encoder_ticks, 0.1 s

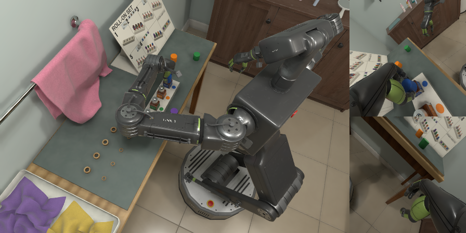R joints 31 91 -80 113 -121 8 -171, 317 -382 716, 0 0 -100, 87 49 0, 33, tips 15 23 124, 23 71 125, 6 71 125, -10 41 66, -21 39 60. L joints 87 40 -96 102 94 -46 -14, 463 51 885, 0 0 -100, -29 96 0, 18, tips 17 -24 124, 15 -68 125, 7 -45 63, -10 -43 56, -22 -42 51. Torso joints 377. Base. Camera -45 611 1836, 31 -39 -87, -71 -70 6
2401,3082,1135,3331,672,2143,106,33,15,23,124,23,71,125,6,71,125,-10,41,66,-21,39,60,3039,2498,954,3210,3122,1520,1892,18,17,-24,124,15,-68,125,7,-45,63,-10,-43,56,-22,-42,51,377,0,0,2048

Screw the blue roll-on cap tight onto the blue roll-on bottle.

2401,3082,1135,3331,672,2143,105,33,15,23,124,24,70,125,6,71,126,-10,41,65,-21,39,59,3039,2497,953,3210,3121,1519,1895,2,12,-38,121,18,-54,122,7,-45,63,-11,-42,56,-21,-41,51,377,0,0,2048
